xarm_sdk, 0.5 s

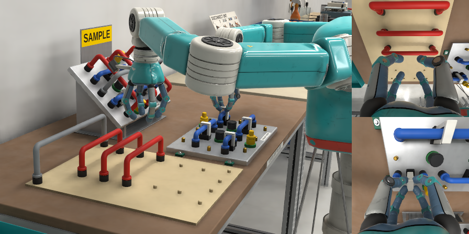R 420 -101 67, 0 0 -100, 70 71 0, 16, tips 0 -14 122, 15 0 123, 0 15 122, -15 0 122. L 469 347 147, 0 0 -100, 71 -70 0, 41, tips 0 27 123, 28 0 123, 0 -28 123, -28 0 123. Base. Camera -67 1396 477, 38 -88 -27, -91 -41 3
right.set_servo_cartesian([419.9, -100.6, 67.4, 180.0, 0.2, 135.5])
right.set_gripper_position(109)
right.move_thumb(0.0, -14.3, 122.5)
right.move_index(15.2, 0.0, 123.0)
right.move_middle(0.0, 15.3, 122.4)
right.move_ring(-15.1, 0.0, 122.2)
left.set_servo_cartesian([468.7, 347.5, 146.8, -179.9, -0.1, 45.2])
left.set_gripper_position(279)
left.move_thumb(0.0, 27.1, 123.1)
left.move_index(27.6, 0.0, 123.2)
left.move_middle(0.0, -27.6, 123.2)
left.move_ring(-27.8, 0.0, 122.9)
base.move(0.0, 0.0, 0.0)

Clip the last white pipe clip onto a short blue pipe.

right.set_servo_cartesian([420.5, -100.1, 63.3, 180.0, 0.2, 135.5])
right.set_gripper_position(12)
right.move_thumb(1.0, 5.7, 110.5)
right.move_index(-14.8, -3.0, 101.9)
right.move_middle(3.0, -13.7, 102.4)
right.move_ring(12.9, -3.0, 103.2)
left.set_servo_cartesian([468.5, 347.5, 146.4, -179.9, -0.1, 45.2])
left.move_thumb(0.0, 27.2, 123.0)
left.move_index(27.7, 0.0, 123.1)
left.move_middle(0.0, -27.8, 123.1)
left.move_ring(-27.9, 0.0, 122.9)
